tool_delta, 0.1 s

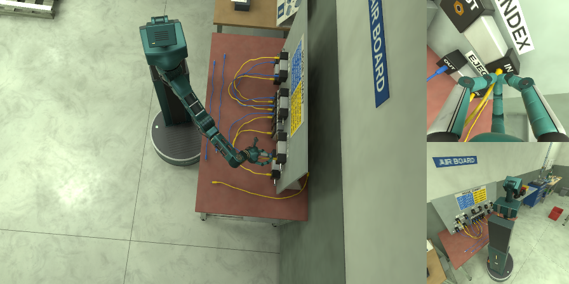R 380 1883 502, 94 33 -7, 9 -47 -88, 1, tips 0 -10 151, 5 3 150, -9 5 151. Base. Camera 2122, 3 95 30, 100 -3 0

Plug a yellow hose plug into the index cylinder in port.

R500499500500501500510t500494501i508505502m496503501 B500500500
